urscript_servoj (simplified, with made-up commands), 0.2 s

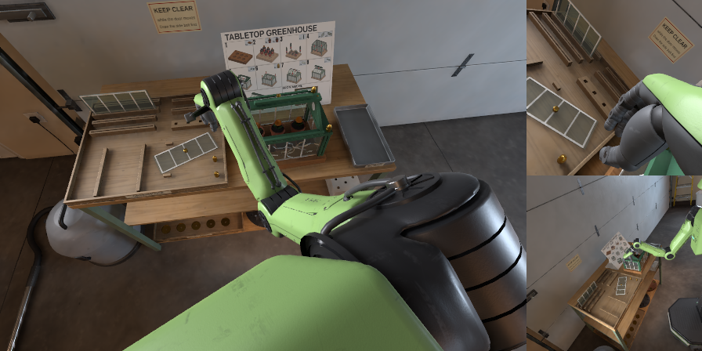R joints 25 0 99 -88 -1, 597 -151 209, 0 0 -100, 100 1 0, 21, tips 15 29 125, 23 65 126, 6 65 125, -10 40 66. Torso joints 778. Base. Camera 106 -34 755, 42 -25 -87, -52 -85 0
servoj([0.4445, -0.0074, 1.7339, -1.5309, -0.0099])
rq_move(199)
set_thumb([0.015, 0.029, 0.125])
set_index([0.023, 0.065, 0.126])
set_middle([0.006, 0.065, 0.125])
set_ring([-0.010, 0.040, 0.066])
set_torso([0.778])
set_base([0.000, 0.000, 0.0000])

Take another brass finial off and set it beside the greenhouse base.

servoj([0.4306, 0.0686, 1.8789, -1.6654, 0.1022])
rq_move(198)
set_thumb([0.015, 0.030, 0.125])
set_index([0.024, 0.066, 0.126])
set_base([0.000, 0.000, -0.0004])
